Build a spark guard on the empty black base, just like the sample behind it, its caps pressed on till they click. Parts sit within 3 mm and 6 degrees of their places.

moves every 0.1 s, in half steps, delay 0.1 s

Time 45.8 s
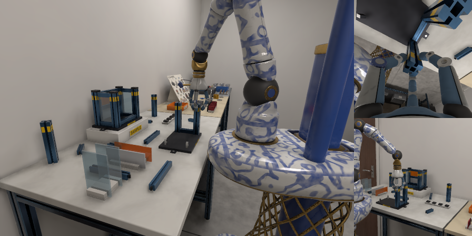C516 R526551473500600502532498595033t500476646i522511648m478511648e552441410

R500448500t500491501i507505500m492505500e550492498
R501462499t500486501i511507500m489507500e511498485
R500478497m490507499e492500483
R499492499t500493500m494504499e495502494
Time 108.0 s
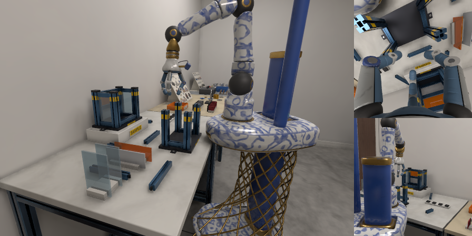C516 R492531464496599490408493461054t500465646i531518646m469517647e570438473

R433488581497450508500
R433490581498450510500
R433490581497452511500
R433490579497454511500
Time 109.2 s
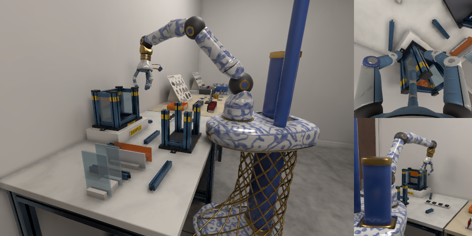C516 R452534512494597476484476404054t500465646i531518646m469517647e519462477

R475596526501486507500e461548519
R475596526500486506500
R476596527500486506500
R476592524500488506500
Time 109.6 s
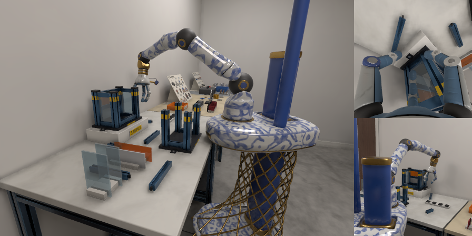C516 R446554518494597475497474403054t500465646i531518646m469517647e510473484

R481574517501490504500
R487554512501492504500
R493528507
hold
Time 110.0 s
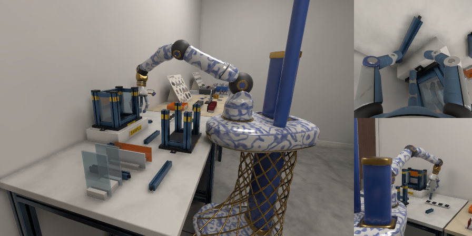C516 R442571523493596474506474404054t500465646i531518646m469517647e505484490

hold
hold
hold
hold
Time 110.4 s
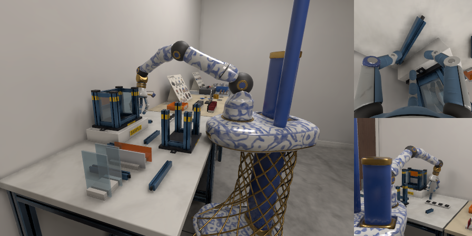C516 R441572523492596474506474404054t500465646i531518646m469517647e505484490

hold
R500518500500498500500t500504500i496498500m504498500
R500536500500496500500t500506499i492495498m509495498
R499548501500496500500t500501500i499499500m502499500e487528501
R500548500t500502500i496498499m504498499
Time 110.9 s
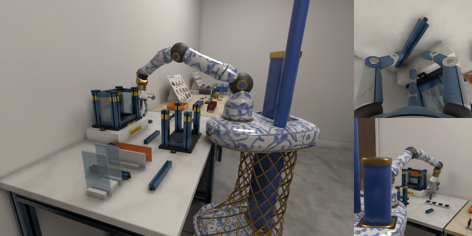C516 R441577523493596474508474404045t500469646i526515646m474515646e504486491

R500540500t500510497i488493496m512493495
R500528500t500501500i498499500m502499500
R501516499t500498501i503502501m496502501
Rm492505503
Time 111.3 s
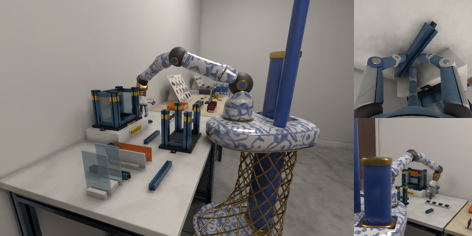C516 R441585523493596474508474404033t500473645i520512644m480511644e502491491

hold
Ri502501501
Rt500509500i494496501m506496500
Rt500512500
Rt500512500
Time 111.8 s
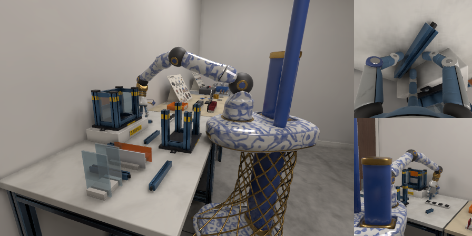C516 R441585523493596474508474404044t500470647i526515647m474515647e502491491

Rt500508500
Rt500509499i496498499m503499500
Rt500512498i495496498m504497500
Rt500514496i494494497m505496499
